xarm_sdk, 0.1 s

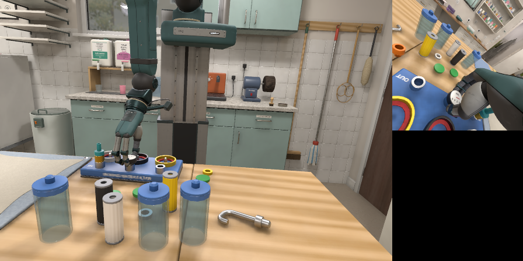R 499 -165 63, 0 0 -100, 93 -38 0, 30, tips 15 24 124, 21 70 125, 4 69 125. Base. Camera 1137 -36 325, -96 9 -26, 8 100 5
arm.set_servo_cartesian([499.0, -164.7, 62.8, -180.0, 0.1, 67.7])
arm.set_gripper_position(265)
arm.move_thumb(15.0, 24.4, 124.1)
arm.move_index(21.2, 69.7, 125.5)
arm.move_middle(3.7, 68.8, 124.9)
base.move(0.0, 0.0, 0.0)

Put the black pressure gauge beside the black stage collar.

arm.set_servo_cartesian([498.6, -165.6, 66.7, -179.9, 0.1, 67.7])
arm.set_gripper_position(132)
arm.move_thumb(17.2, 49.0, 116.1)
arm.move_index(20.2, 50.1, 119.6)
arm.move_middle(4.2, 60.4, 122.1)
